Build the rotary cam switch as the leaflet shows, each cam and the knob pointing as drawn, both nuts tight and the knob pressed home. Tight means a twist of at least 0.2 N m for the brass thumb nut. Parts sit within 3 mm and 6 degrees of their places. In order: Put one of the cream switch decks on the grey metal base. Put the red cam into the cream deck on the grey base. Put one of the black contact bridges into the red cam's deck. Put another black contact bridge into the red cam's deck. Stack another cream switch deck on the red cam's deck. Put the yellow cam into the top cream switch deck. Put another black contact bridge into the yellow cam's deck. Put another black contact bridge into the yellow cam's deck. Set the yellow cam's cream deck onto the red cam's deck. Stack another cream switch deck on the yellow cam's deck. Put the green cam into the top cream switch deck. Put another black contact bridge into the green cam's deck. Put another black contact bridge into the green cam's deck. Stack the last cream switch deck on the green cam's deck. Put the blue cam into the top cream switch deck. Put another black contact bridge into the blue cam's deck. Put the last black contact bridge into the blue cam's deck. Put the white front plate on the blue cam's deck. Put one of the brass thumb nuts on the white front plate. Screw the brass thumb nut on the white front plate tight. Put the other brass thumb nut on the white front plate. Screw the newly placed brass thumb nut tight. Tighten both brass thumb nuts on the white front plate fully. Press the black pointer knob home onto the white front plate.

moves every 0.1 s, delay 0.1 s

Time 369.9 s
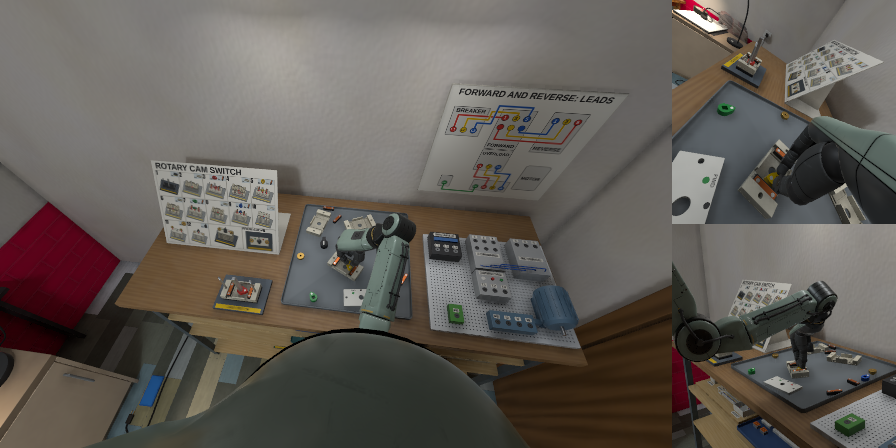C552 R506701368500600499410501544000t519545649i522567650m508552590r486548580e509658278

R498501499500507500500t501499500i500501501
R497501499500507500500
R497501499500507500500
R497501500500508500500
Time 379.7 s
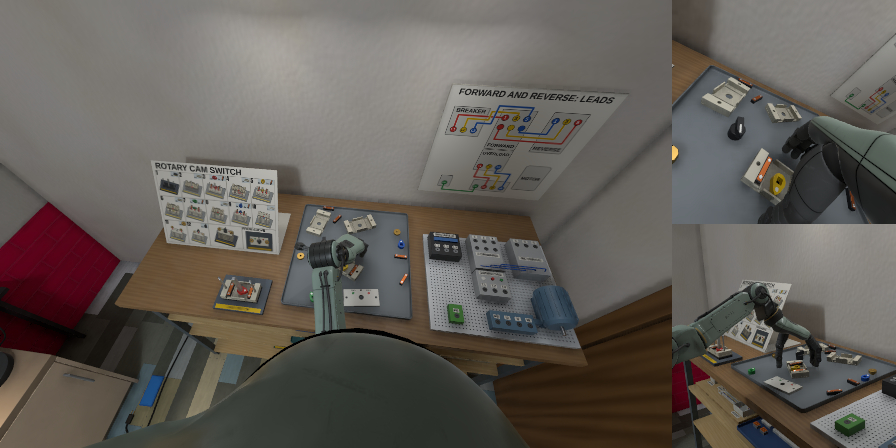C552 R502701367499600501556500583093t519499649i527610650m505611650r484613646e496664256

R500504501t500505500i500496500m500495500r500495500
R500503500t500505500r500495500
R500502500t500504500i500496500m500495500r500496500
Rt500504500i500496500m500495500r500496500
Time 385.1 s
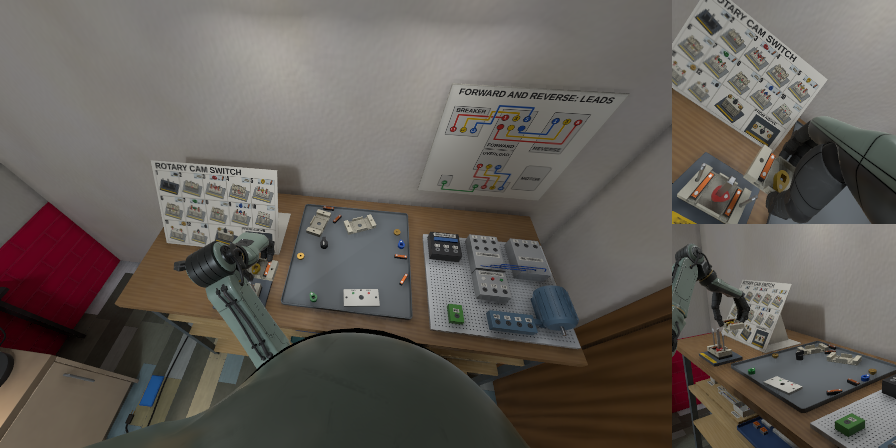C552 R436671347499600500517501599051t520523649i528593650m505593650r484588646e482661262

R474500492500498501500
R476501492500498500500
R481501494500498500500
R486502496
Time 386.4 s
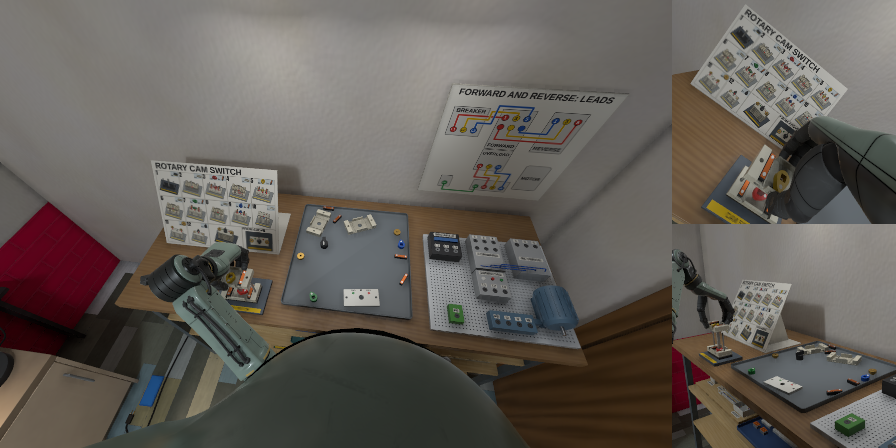C552 R419674342499600500514500599051t520523649i528593650m505593650r484588646e476660263

R501500500500499500500
R502501501
hold
R501501500
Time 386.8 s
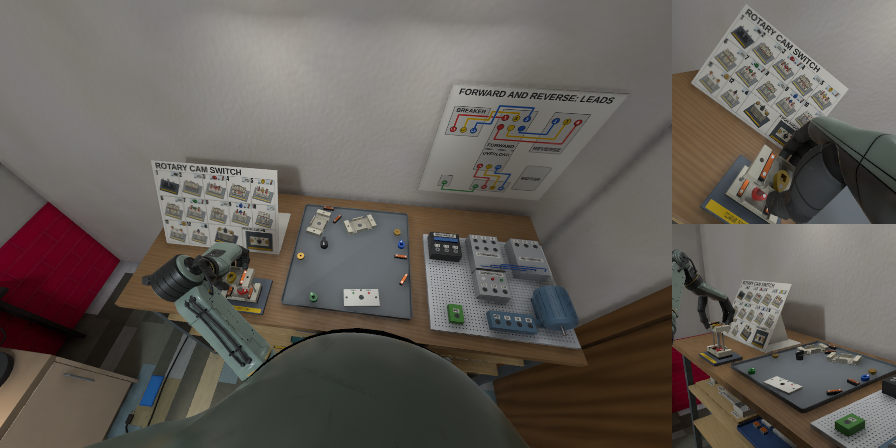C552 R420675342499600500513500599051t520523648i528593650m505594650r484588646e476660262

R500502500
R500502500
hold
hold
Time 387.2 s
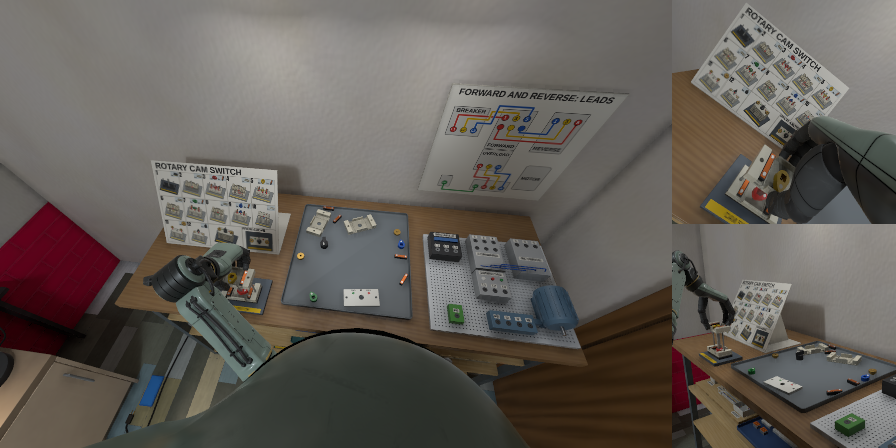C552 R420675342499600500513500599051t520523648i528593650m505594650r484588646e477660262

hold
R499500500
R499501499
hold
R500501500
R500501500
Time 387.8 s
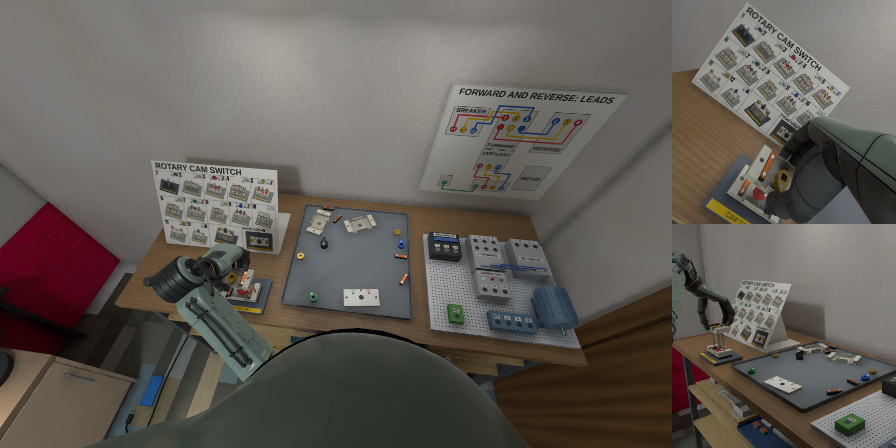C552 R420676342499600500513500599051t520523648i528593650m505594650r484588646e477661262

hold
hold
hold
R501501500500501500500
hold
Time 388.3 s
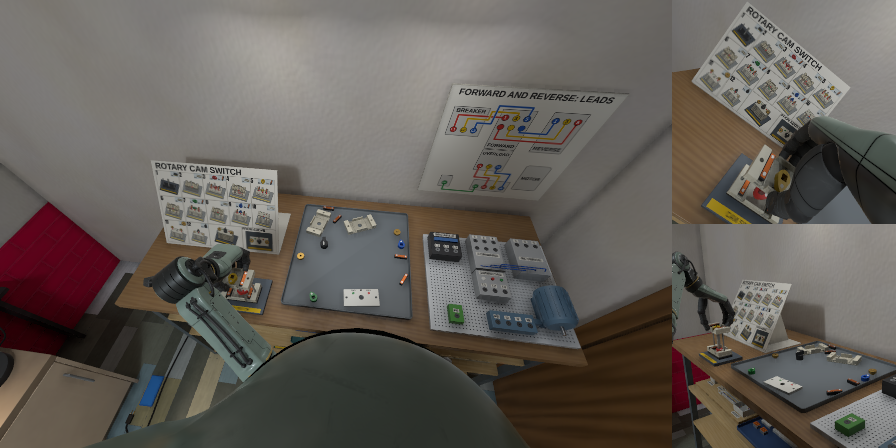C552 R420676342499600500513500599051t520523648i528593650m505594650r484588646e477661262

R500501500
R500501500
R500502500
hold
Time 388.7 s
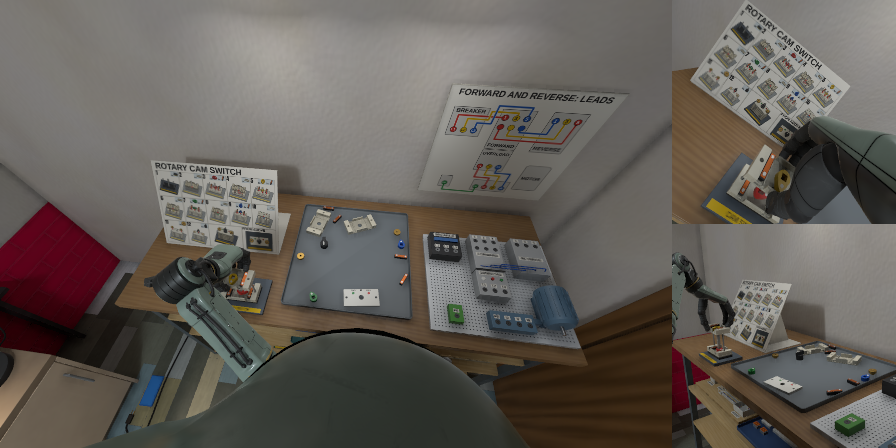C552 R420677342499600500514500599051t520523648i528593650m505594650r484588646e477661262

R500500500
hold
hold
R500504500
R500508500
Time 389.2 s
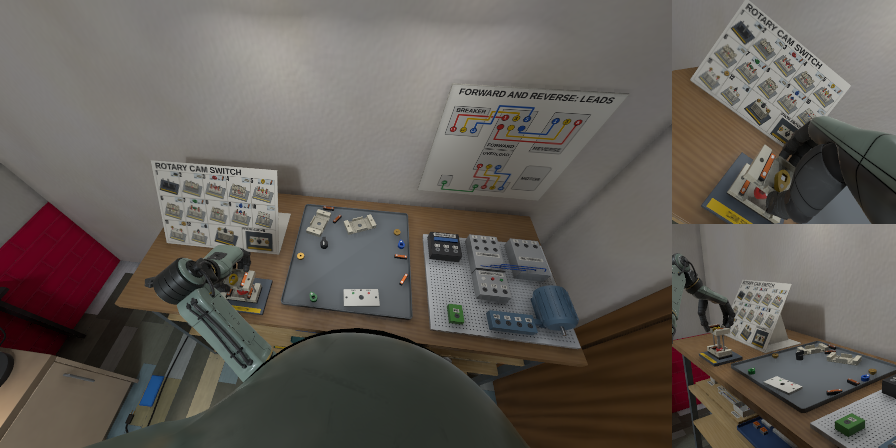C552 R420678342499600500514500599051t520523648i528593650m505594650r484588646e477661262

R500511500
R500514499
R500516499
R500515500
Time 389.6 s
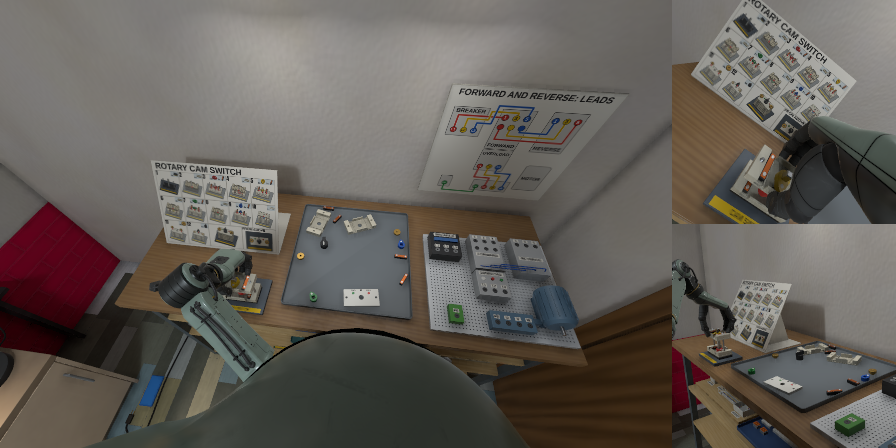C552 R420683342499600500514500599051t519523648i528593650m505594650r484588646e479661260

R501515500
R501515500
R500513500
R500510500
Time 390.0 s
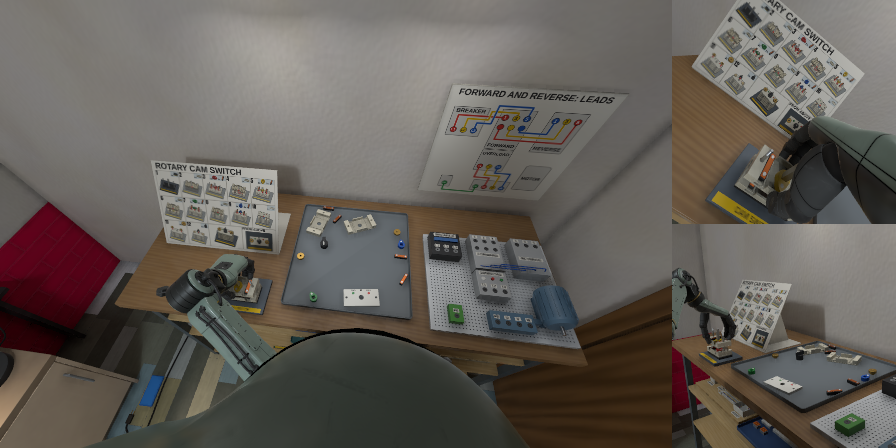C552 R420691342499600500514501599051t519523648i528593650m505594650r484588646e481662258

R500507500
R500505500
R500504500
R500503500
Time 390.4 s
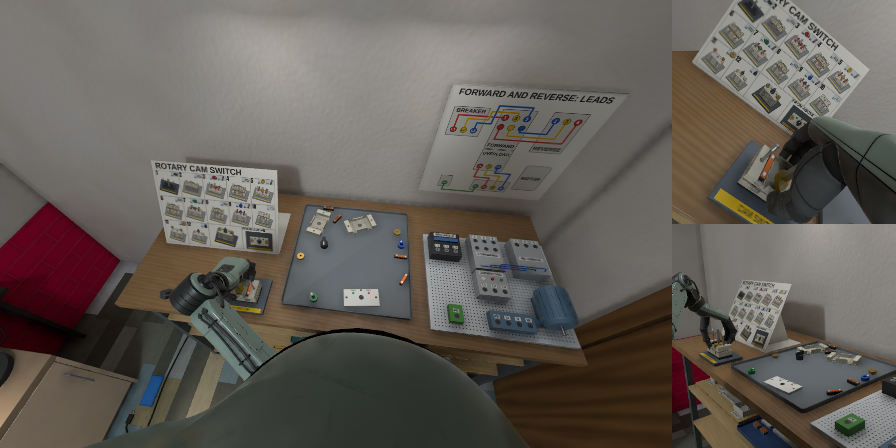C552 R420694342499600500514500599051t519523648i528593650m505594650r484588646e482662257

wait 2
R500501500t501511498i499492499m501497500
R500500500t500504500i500497500m500499500
Rt500499500i500501500m500501500
Rr500501500
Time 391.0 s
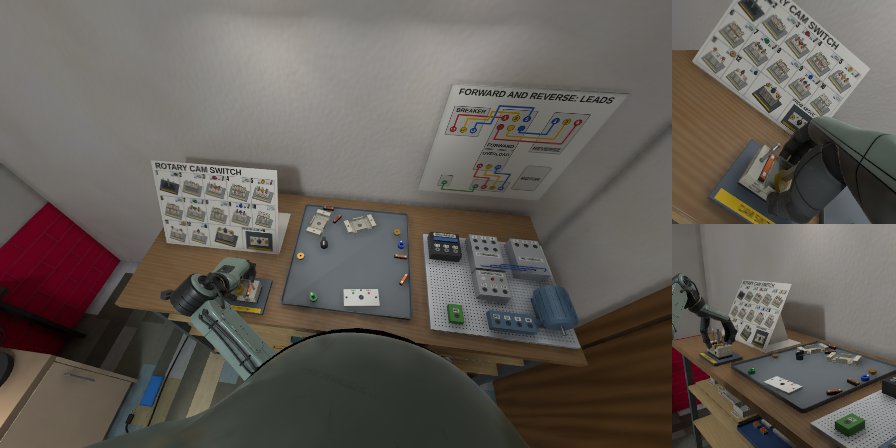C552 R420694342499600500514500599054t519521649i527594650m505594650r484588646e482662257

Ri500501500m500501500r500502500
Rt500499500i500501500m500501500
Rt500498500i500503500m500503500r500503500
hold
Ri500501500m500501500r500502500
R500499500t500494500i500503500m500504500r500508500
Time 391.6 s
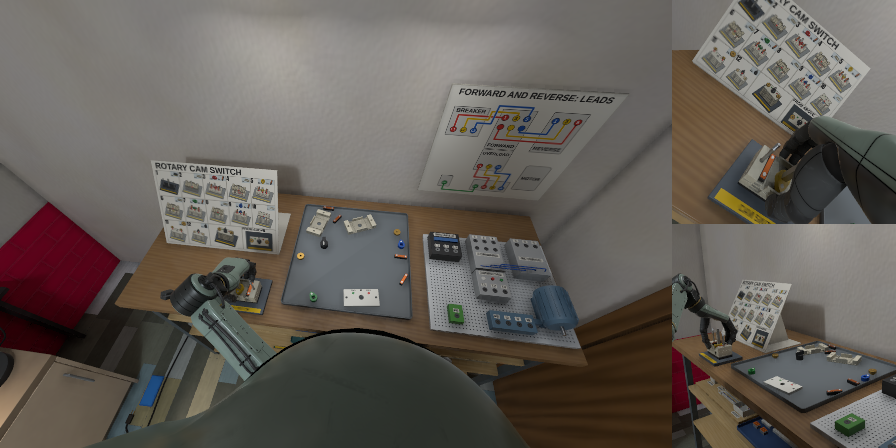C552 R420694342499600500514500599059t519519649i528597650m505597650r484591646e482662257

Rt500491500i500506500m500506500r500511500
Ri500505500
Rm500502500
hold
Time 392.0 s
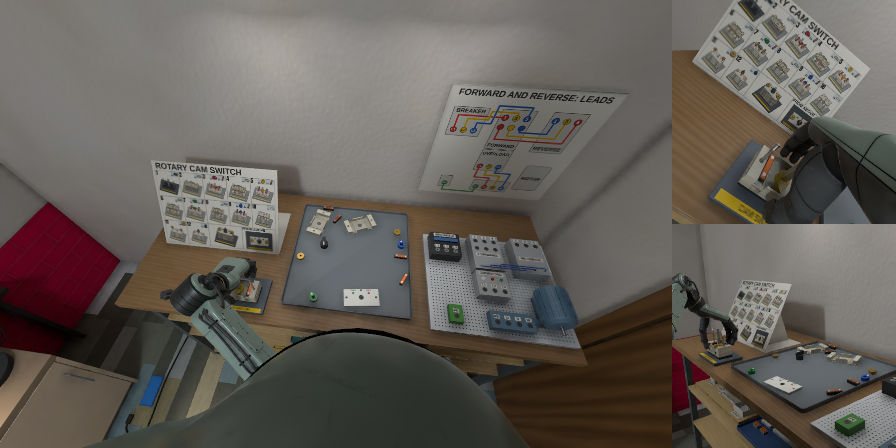C552 R420694342499600500514500599072t519511649i528602650m505603650r484602646e482662257

Rm500499500
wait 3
R502495500
R505490499
R508486499
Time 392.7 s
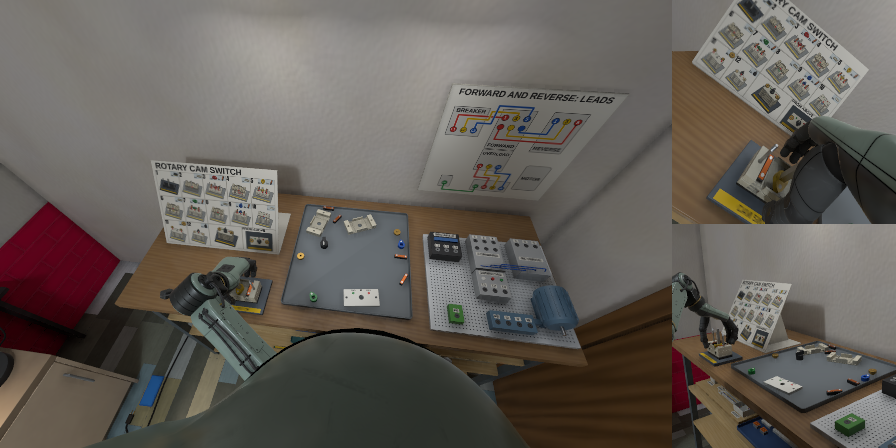C552 R420692342499600500514500599073t519510649i528602650m505602650r484602646e482662257

R512484498
R521484497
R529485496
R537485496
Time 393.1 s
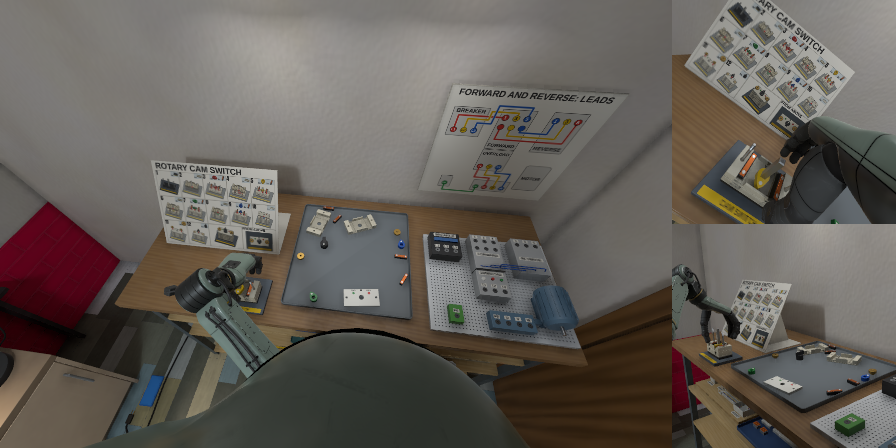C552 R428686341498600500514500599073t519510649i528602650m505602650r484602646e484663256

R541485497
R541487501500499500500
R540491508500498499500t500499500i500501500m500501500r500501500
R537498519500497499500
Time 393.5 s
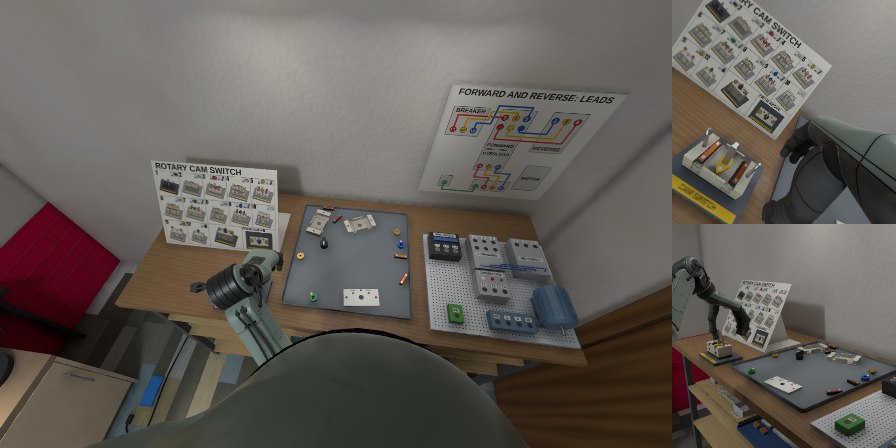C552 R445679341498600500512500599073t519510649i528602650m505602650r484602646e492664251

R533504528500495499500t500498500i500502500m500502500r500502500
R532507533500494499500
R531507535500494500500r500502500
R531507535501494500500t500498500i500502500m500502500r500502500
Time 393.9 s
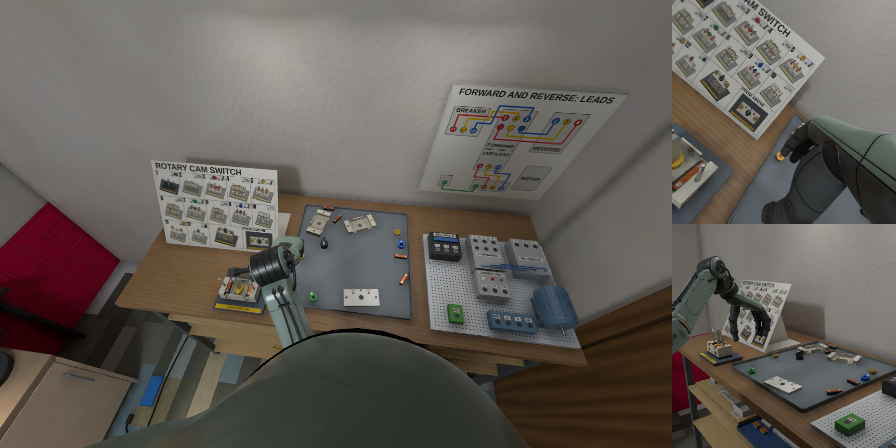C552 R460681353498600499504501600076t519509649i528604650m505604650r484604646e494664252

R532508534501494499500
R532508534501494499500t500498500i500502500m500502500r500502500
R531508535501494500500
R531508535501495500500t500498500i500502500m500502500r500502500
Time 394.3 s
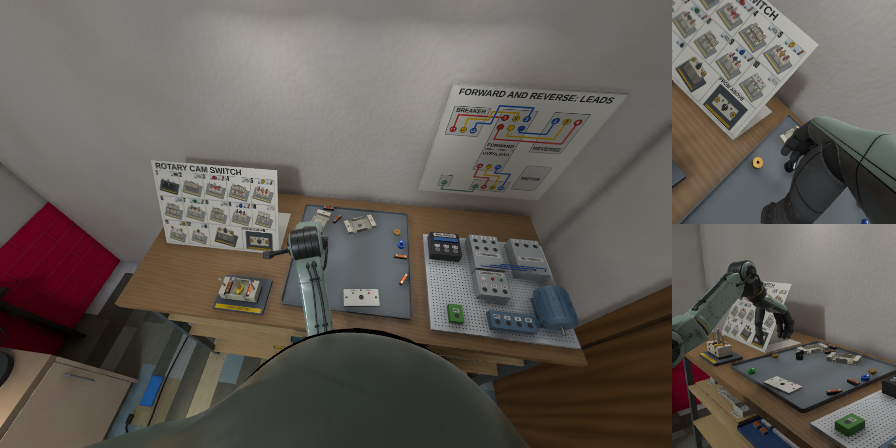C552 R474684368499600499495501600080t519507649i528606650m505606650r484606646e494663260

R531508535501495500500
R531507534501494500500t500497500i500503500m500503500r500502500
R531507534501494500500i500501500m500502500
R530507535501494499500t500497500i500502500m500502500r500502500
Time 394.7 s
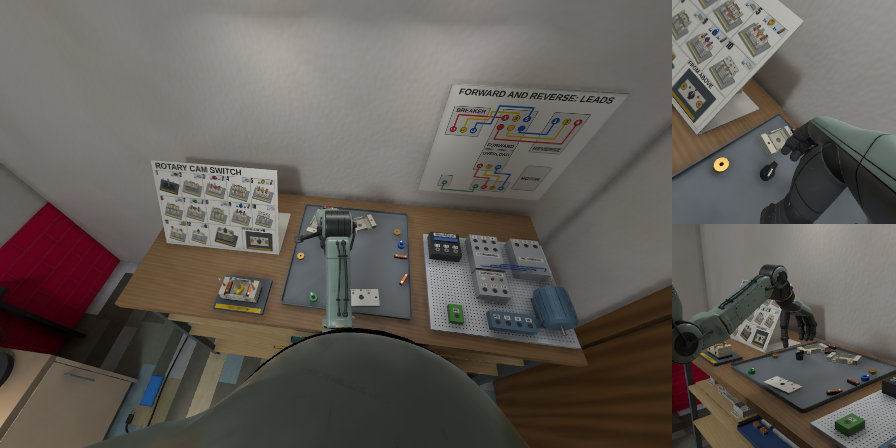C552 R490688385498600499484501599085t519504649i528608650m505608650r484609646e498660275

R530507535501494499500r500502500
R531508534501494500500t500498500i500502500m500502500r500502500
R532509533501495500500
R530509529501496500500
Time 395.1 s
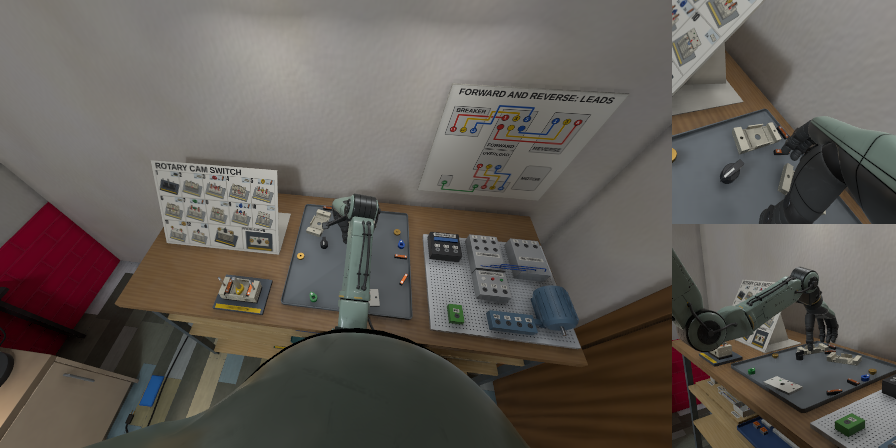C552 R502692398499600499476501597089t519502649i528610650m505610650r484610646e502655285

R527509524501497500500
R522508519500497499500
R517506515
R512504511501499500500
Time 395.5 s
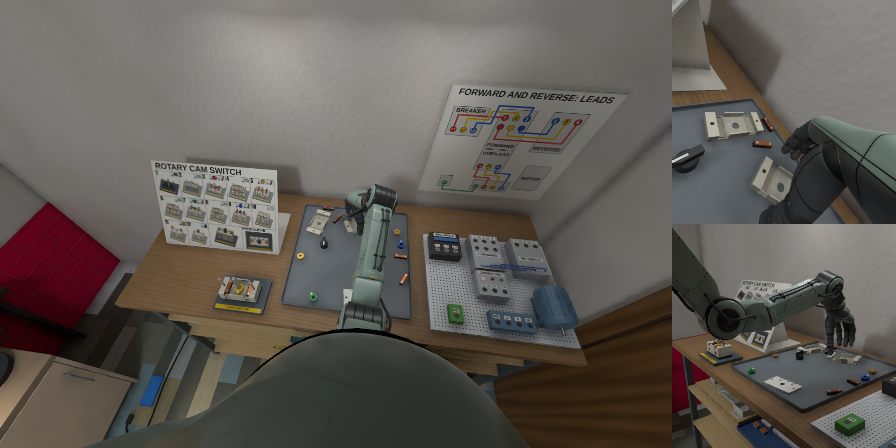C552 R514695408499600498471501596089t519502649i528610650m505610650r484611646e508649296

R507503507501499500500
R504501503
R501500501
hold
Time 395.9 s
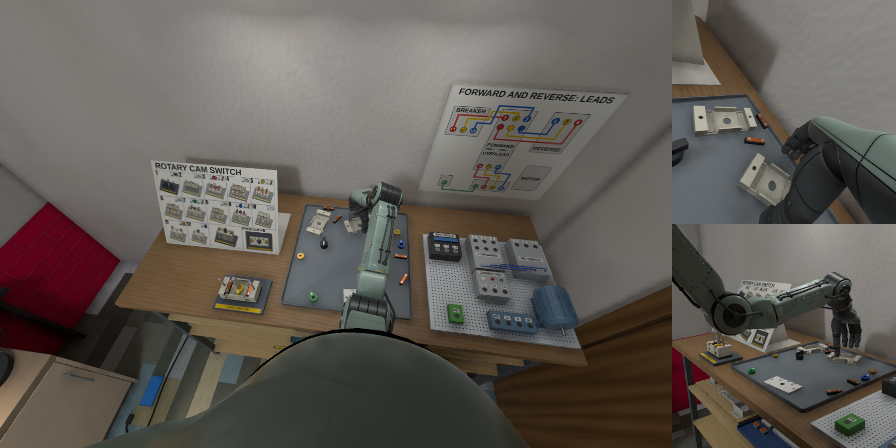C552 R517696411499600499470501595089t519502649i528610650m505610650r484611646e511647300

hold
R500502500t500501500m500499500
R500504500t501503500r500498500
R500506499t501509501i499497500m500497500
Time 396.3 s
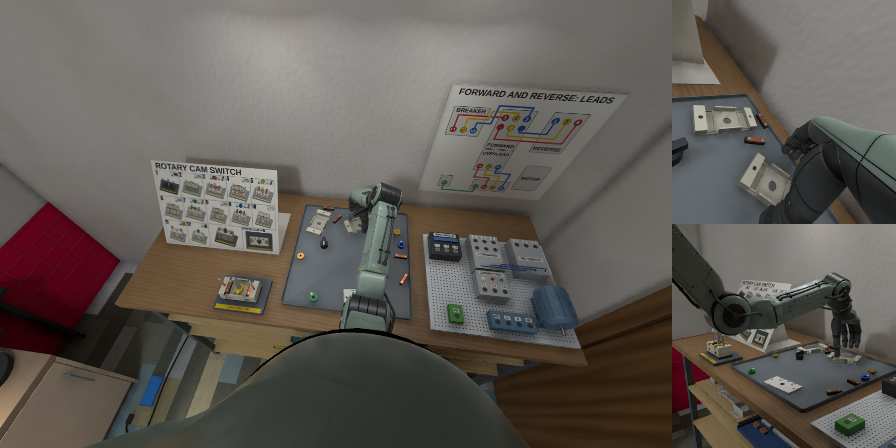C552 R517697411499600499470500595089t519502649i528610650m505610650r484611646e511647300

R500507499t500503500i499499500m500497500r500498500
R500507500t500501500i500497500m500497500r500497500
R501508500t500501500i500500499m500499500r500495500
R501508500t500499500i500501500m500499500r500499500
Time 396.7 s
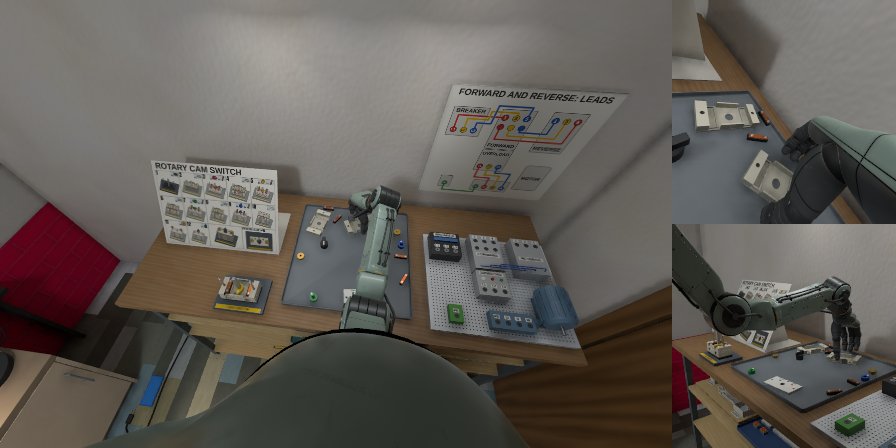C552 R517701411499600499470501595082t520507649i527607650m505607650r484607646e511647299

R500507500t500503500i500498500m500496500r500498500
R500505500t500503500i500495500m500495500r500496500
R500504500i500494500m500495500
R500503499t500503500i500496500m500495500r500495500
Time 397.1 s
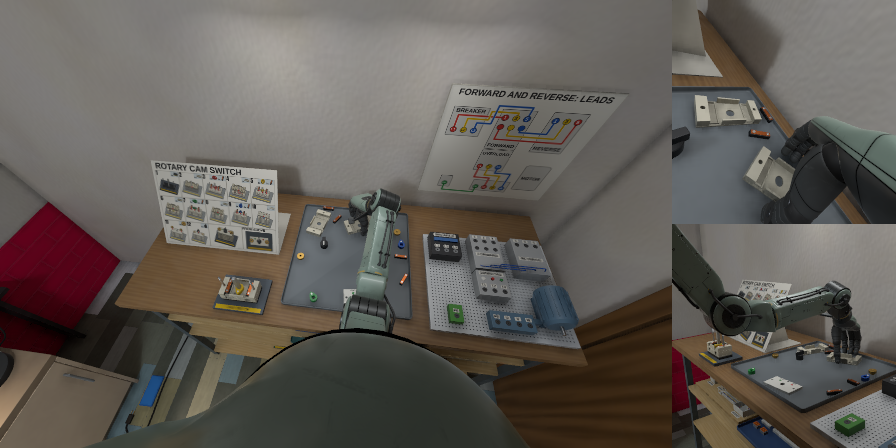C552 R517703411499600499470501595076t520509649i527605650m505603650r484603646e511647299

R500502500t500503500i500495500m500495500r500496500
R500501500t500503500i500495500
Rt500503500
Ri500499500m500499500r500496500
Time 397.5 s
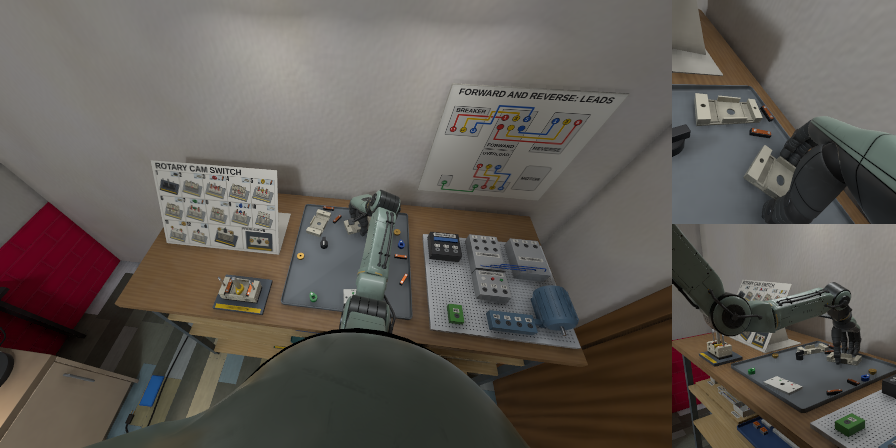C552 R517704411499600499470501595067t520512649i527599650m505598650r484599646e511647299

Rt500508500i500496500m500497500r500495500
Rt500501500i500497500r500498500
Rt500503500i500495500m500496500r500497500
Rt500502500i500499500m500499500
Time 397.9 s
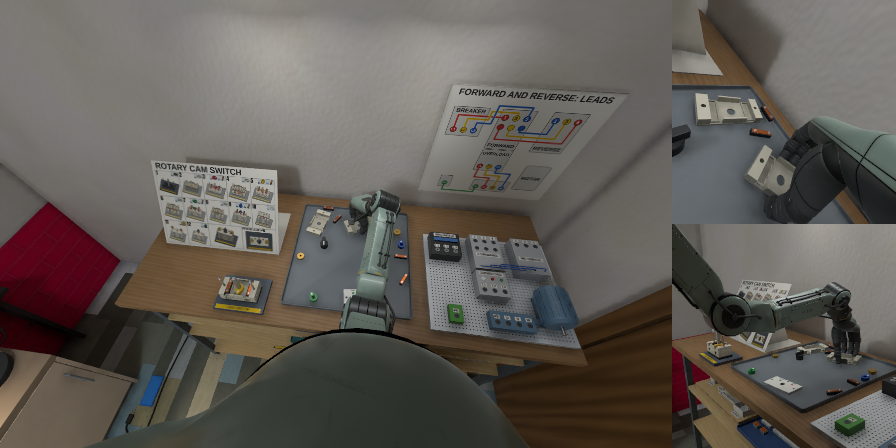C552 R517704411499600499470501595059t520517649i527595650m505595650r484595646e511647299

Rt500509499i500496500m500498500
Rt501514498i500493499m500497499
Rt501513498i500493499m500496499
Rt500501500i500498500m500499500r500498500
Rt500506500i500495500m500498500r500495500
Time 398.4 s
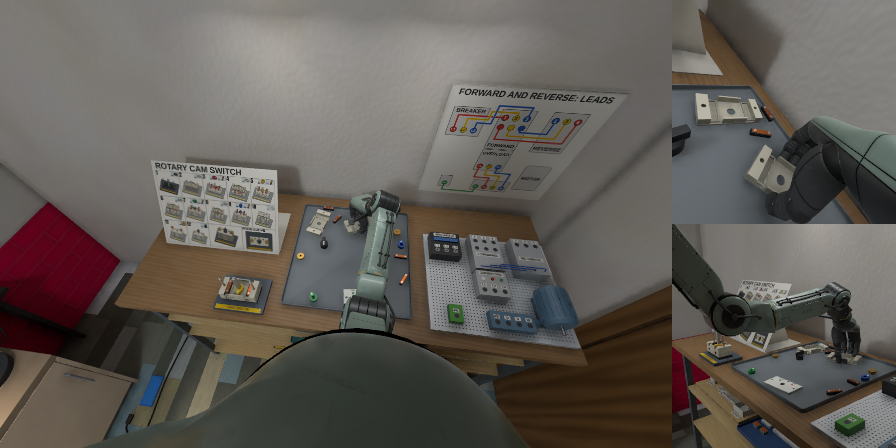C552 R517704411499600499470501595052t520522648i527593650m505593650r484593646e511647299

Rt500512498i500492499m500496499
Rt501515498i500491499
Rt501516497i500490498m500495499r500498500
hold
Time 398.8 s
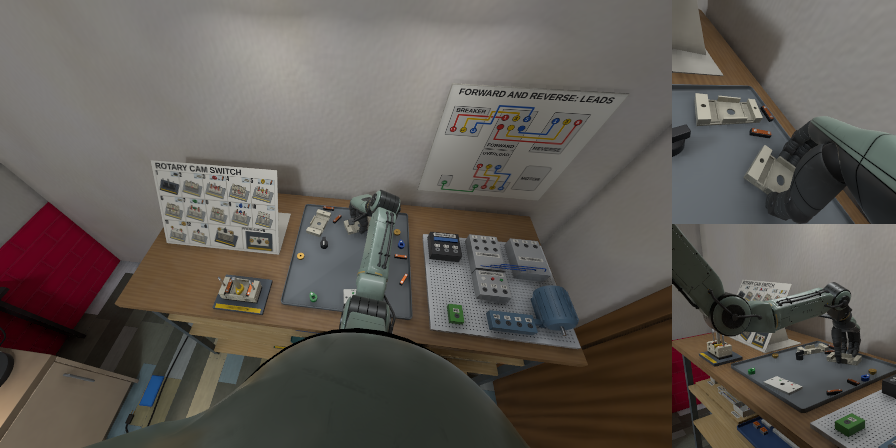C552 R517704411499600499470501595051t520523649i527592650m505593650r484588646e511647299

hold
Ri500490499
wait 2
R500495500
R499490500
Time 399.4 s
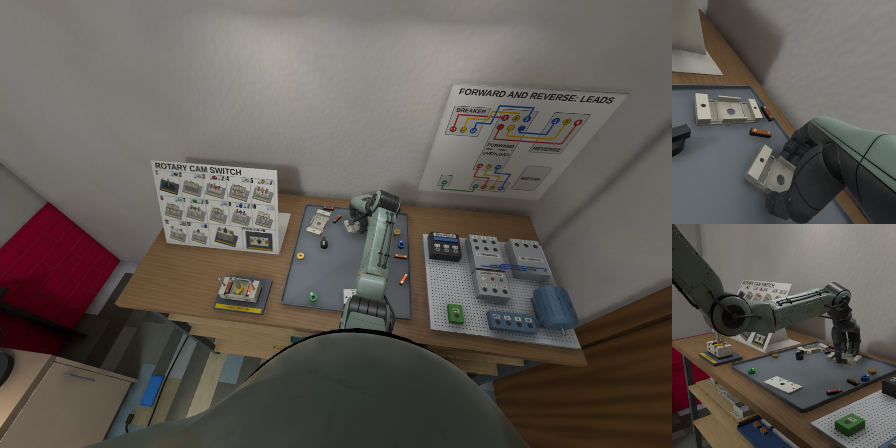C552 R517704411499600499470501595051t520523648i527593650m505593650r484587646e511647299

R499486499
R498484498
R493485495
R487487491500502500500
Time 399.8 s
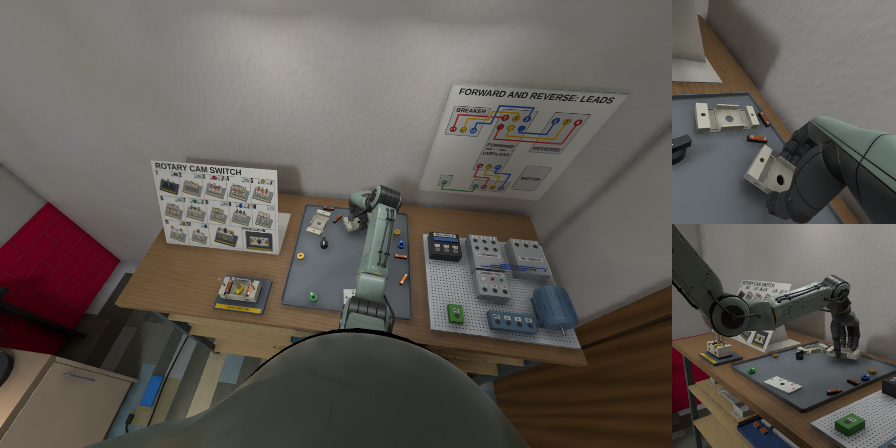C552 R516697410499600499470500595051t520523648i527593650m505593650r484587646e510647299

R480489486500503500500
R474490481500504500500
R470488478500504500500
R467487476499504500500
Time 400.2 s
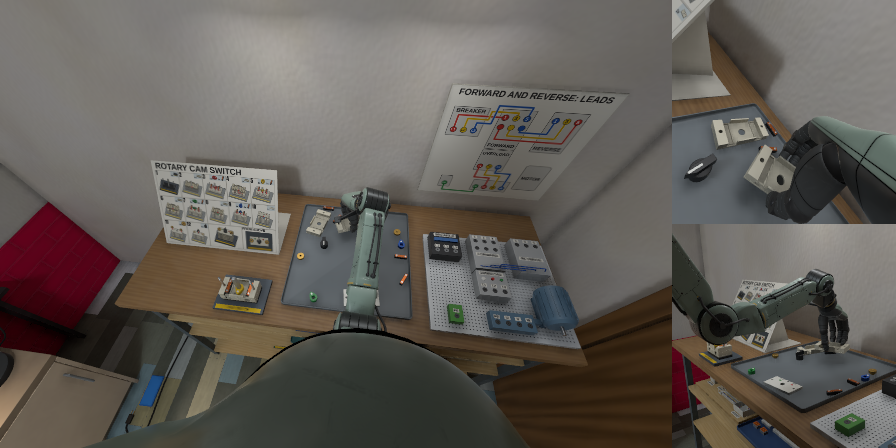C552 R506692403499600500475500597051t520523648i527593650m505593650r484587646e506652292

R466488476499505500500
R466489477499505500500
R466489477499504500500
R466489477500504500500
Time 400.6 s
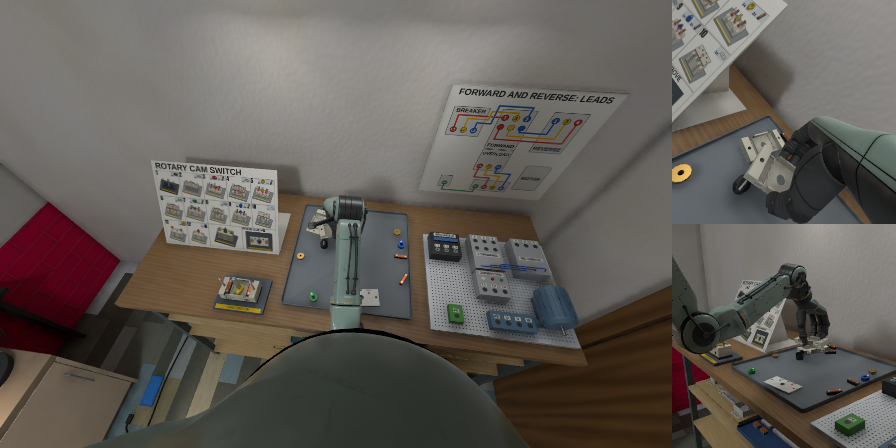C552 R492687393499600500482500598051t520523648i527593650m505593650r484587646e499657283

R466489476500505501500
R466489476499505501500
R467488477499504500500
R467488477499504500500
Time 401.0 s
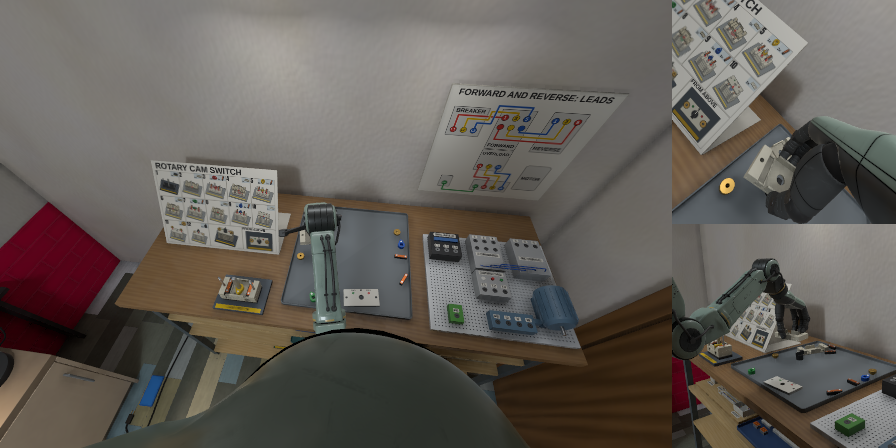C552 R476682382499600500490500599051t520523648i527593650m505593650r484587646e494660275

R466487477499505500500
R466487476499505500500
R466487476499504500500
R467488477499504501500
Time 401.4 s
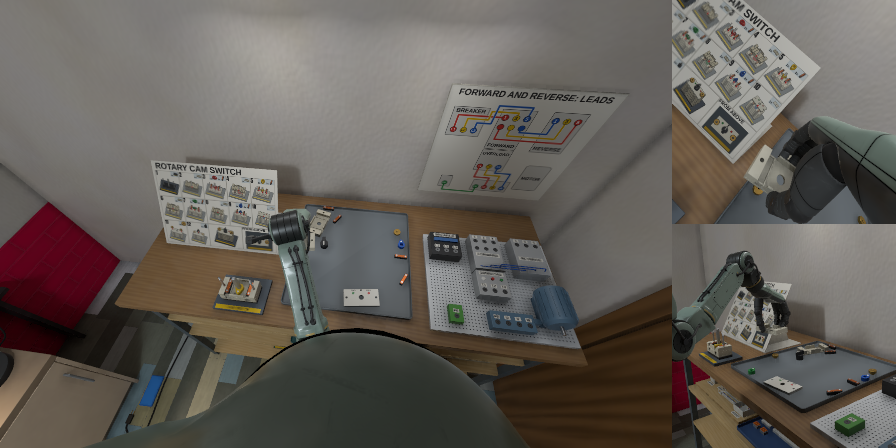C552 R462676371499600500498500600051t520523648i527593650m505593650r484587646e490661270

R467489477499504501500
R469490478499504500500
R472491481500504500500
R475494483500503500500
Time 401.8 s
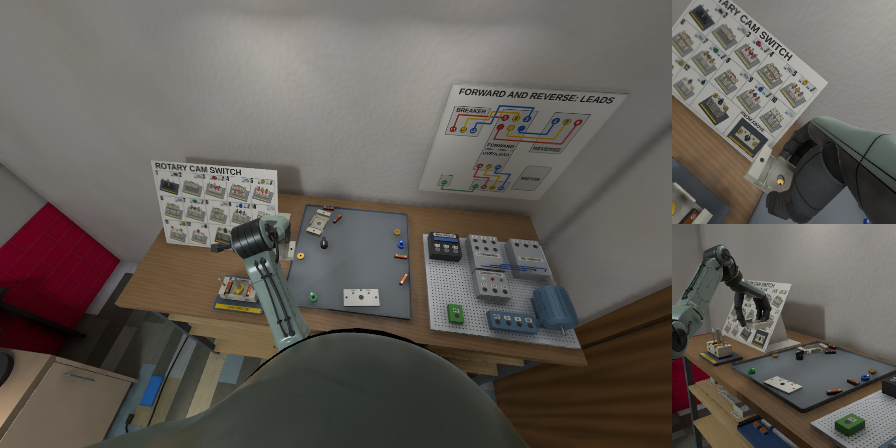C552 R447671361499600500504500600051t520523648i527593650m505593650r484587646e485661267

R477497484499502500500
R478499485499502500500
R478501485
R478501485499501501500
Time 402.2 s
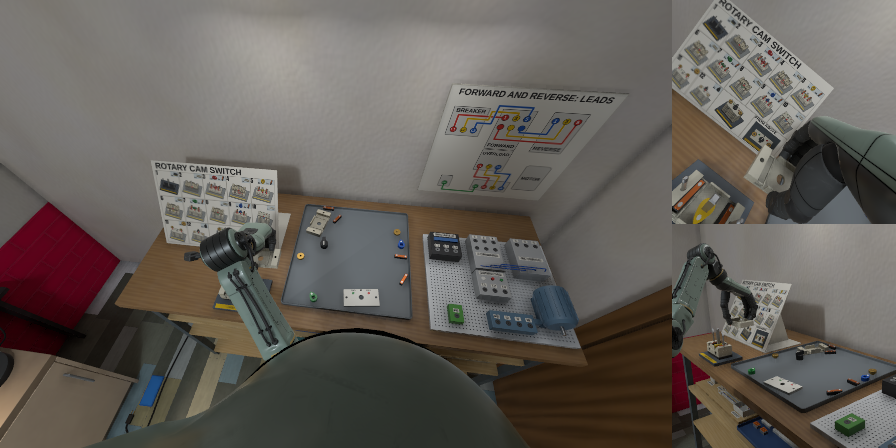C552 R437671354499600500508500600051t520523648i527593650m505593650r484587646e482661266

R478501485499502501500
R478501485500502500500
R480501485
R482501486499501500500
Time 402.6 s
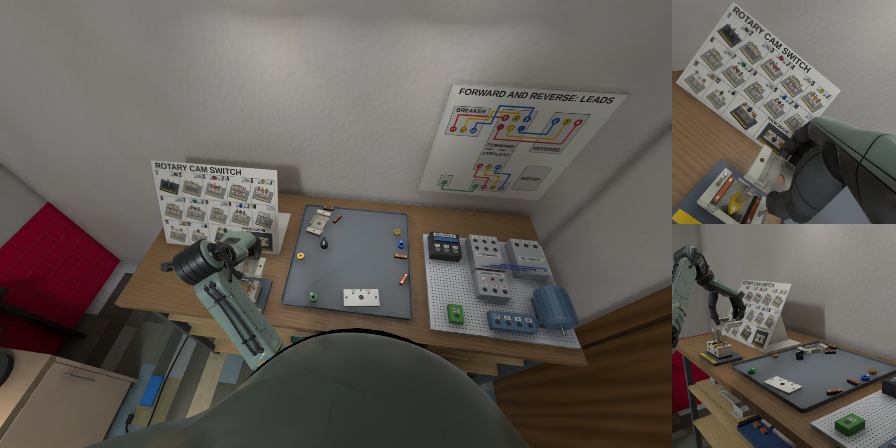C552 R427671348499600500511500599051t520523648i527593650m505593650r484587646e478660265

R486501490
R490502493
R493504495
R494505496
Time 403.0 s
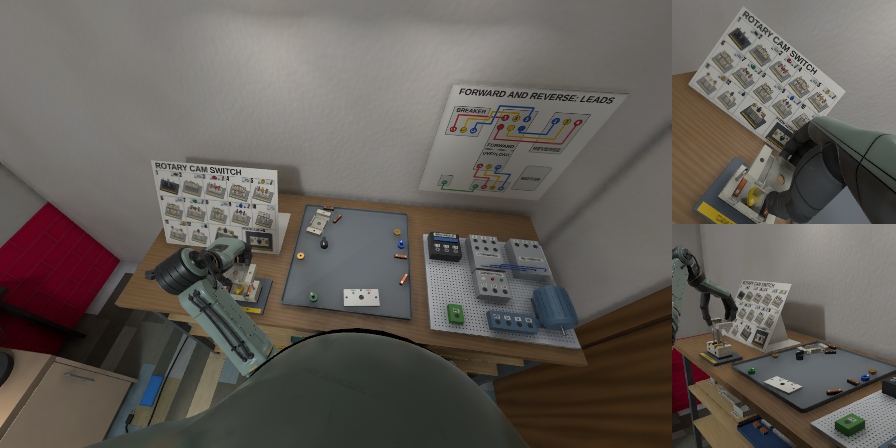C552 R421672343499600499512501599051t520523648i527593650m505593650r484587646e476660264

R495506497
R496505497
hold
hold
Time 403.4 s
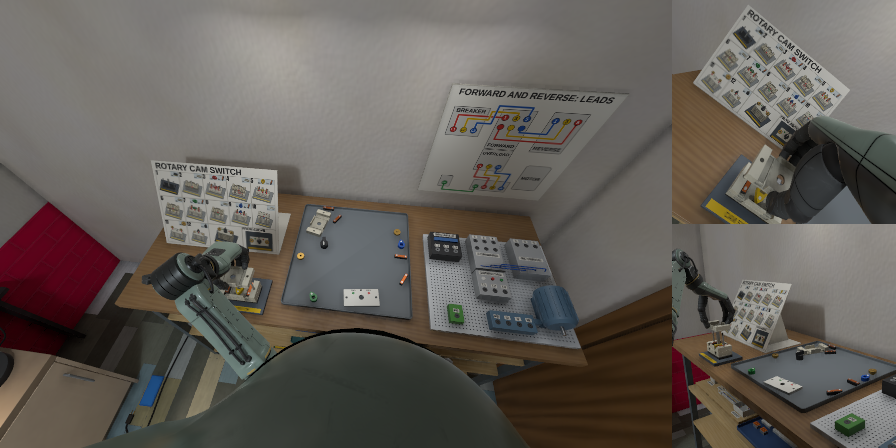C552 R420674342499600499512501599051t520523648i527593650m505593650r484587646e476660263

R500500500
hold
R500500500501501500500
R500501500
R500502499
R501502499
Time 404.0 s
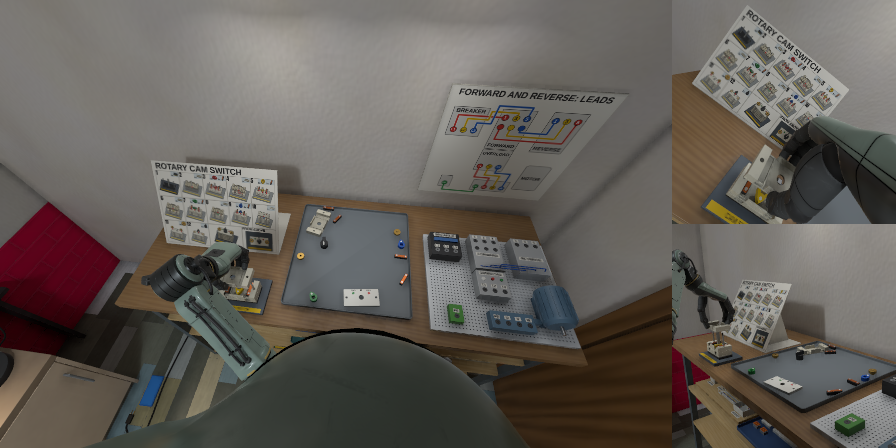C552 R420675342499600500513500599051t520523648i527593650m505593650r484587646e476660262

R501503500
R501503500
R500502500
hold
